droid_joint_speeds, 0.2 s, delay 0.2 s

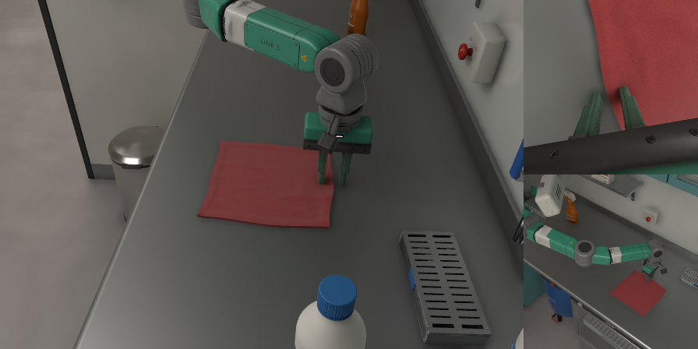R joints -4 83 -86 48 82 -89 54, 586 315 16, -1 0 -100, -3 -100 0, 26. Torso joints 258. Base. Camera 1273 245 577, -77 -6 -63, -9 100 0

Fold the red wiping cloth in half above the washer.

[0.01, 0.00, 0.00, 0.01, 0.00, -0.01, 0.01, 0.77, -0.001, 0.000, 0.000, 0.00]
